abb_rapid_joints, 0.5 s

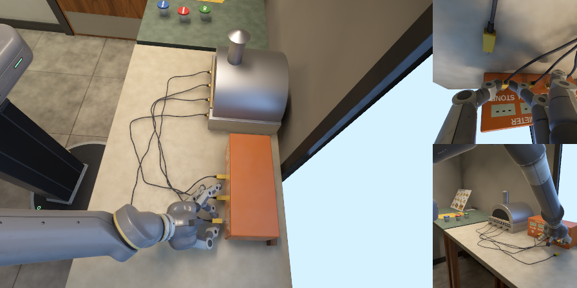R joints 60 70 45 95 -11 6 -145, 736 -182 53, 63 28 -72, -29 95 11, 10, tips 0 -18 176, 30 102 174, 0 15 178, -30 95 177. Torso joints 905. Camera 699 -285 738, 1 46 -89, 99 15 9
MoveAbsJ [60.3,70.4,45.1,95.0,-11.0,5.9,-145.0], vmax, fine, tool0;
g_MoveTo 9.6;
Set_thumb [0.0,-17.8,175.8];
Set_index [30.3,102.0,174.0];
Set_middle [0.0,15.1,178.4];
Set_ring [-30.3,94.5,176.7];
Set_torso [905.2];

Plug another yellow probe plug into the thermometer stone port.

MoveAbsJ [59.6,70.6,45.0,93.9,-11.1,6.4,-144.8], vmax, fine, tool0;
g_MoveTo 0.0;
Set_thumb [0.0,-2.6,169.7];
Set_index [30.3,107.6,170.1];
Set_middle [0.0,-8.9,167.3];
Set_ring [-30.3,94.5,176.8];
